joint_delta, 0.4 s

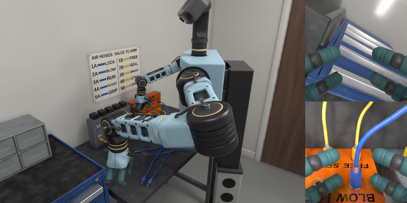R joints 25 76 -48 107 70 -73 -33, 396 -389 931, 1 -1 -100, 48 88 0, 34, tips 19 -25 109, 19 25 109, -19 25 109, -19 -25 109. L joints 75 104 -91 136 81 -76 -57, 295 370 1030, 0 0 -100, -1 100 0, 33, tips 19 25 110, 19 -25 110, -19 -25 110, -19 25 109. Torso joints 831. Base. Camera 84 919 1549, 16 -91 -37, -99 -17 -2

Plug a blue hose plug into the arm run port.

R509513505661489439510501t500499500i500501501m500501500r500499500 L500499500499500500500501t500500500i500500500m500500500r500500500
